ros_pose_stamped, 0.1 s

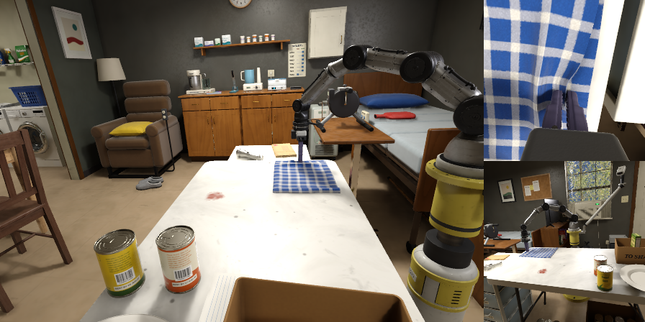R 396 -407 22, 0 1 -100, 0 -100 -1, 5. Camera 476 694 419, 16 -93 -34, -99 -14 -6
pose: {position: {x: 0.3963, y: -0.4068, z: 0.0220}, orientation: {x: -1.000, y: -0.001, z: -0.001, w: 0.003}}
gripper: {position: 0.0048}

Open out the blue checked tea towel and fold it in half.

pose: {position: {x: 0.3963, y: -0.4068, z: 0.0200}, orientation: {x: -1.000, y: -0.001, z: -0.001, w: 0.003}}
gripper: {position: 0.0000}
